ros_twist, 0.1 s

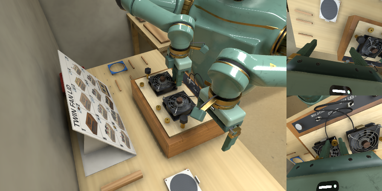R 388 -25 164, 0 0 -100, 46 89 0, 28. L 515 208 200, 0 0 -100, -33 -94 0, 107. Base. Camera 843 323 660, -44 -55 -71, -74 67 -6

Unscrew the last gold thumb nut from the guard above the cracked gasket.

right_twist: {linear: {x: -0.003, y: -0.002, z: 0.001}, angular: {x: 0.00, y: 0.00, z: -2.13}}
right_gripper: {position: 0.028}
left_twist: {linear: {x: 0.000, y: 0.000, z: 0.000}, angular: {x: 0.00, y: 0.00, z: 0.00}}
left_gripper: {position: 0.107}
cmd_vel: {linear: {x: 0.000, y: 0.000}, angular: {z: 0.00}}
